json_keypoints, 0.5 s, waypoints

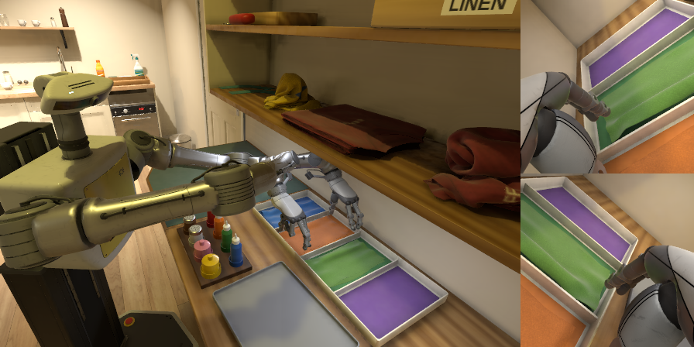R 638 101 81, 6 -8 -99, 61 -79 10, 104, tips 9 -10 133, 26 110 136, 6 113 136, -11 43 71. L 823 211 77, 9 -7 -99, -58 81 -11, 104, tips 9 10 133, 26 -108 136, 7 -113 135, -11 -43 72. Base. Camera 539 -650 699, -2 89 -46, 100 3 2
{"right": {"points": [630.2, 110.4, 200.5, 599.9, 149.5, 74.9, 675.2, 52.1, 87.3], "thumb": [8.7, -10.5, 132.6], "index": [25.6, 110.2, 135.6], "middle": [6.4, 112.9, 135.6], "ring": [-10.8, 43.4, 71.1]}, "left": {"points": [812.0, 218.9, 195.9, 786.6, 260.7, 70.0, 858.7, 161.0, 83.2], "thumb": [8.8, 10.0, 133.1], "index": [25.6, -107.8, 136.2], "middle": [7.1, -112.8, 135.5], "ring": [-11.1, -43.5, 71.7]}, "base": [0.0, 0.0, 0.000]}

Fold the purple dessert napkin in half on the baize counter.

{"right": {"points": [630.7, 109.4, 200.7, 599.6, 150.1, 75.8, 674.9, 52.6, 86.6], "index": [25.9, 112.4, 135.3], "middle": [6.3, 113.0, 135.1], "ring": [-10.8, 43.5, 71.5]}, "left": {"points": [812.0, 219.1, 195.7, 786.7, 260.7, 69.8, 858.7, 161.1, 83.1], "thumb": [8.8, 9.0, 133.3], "index": [25.2, -111.5, 134.8], "middle": [7.2, -112.8, 135.6], "ring": [-10.5, -42.8, 72.4]}, "base": [-70.6, 113.8, 0.004]}
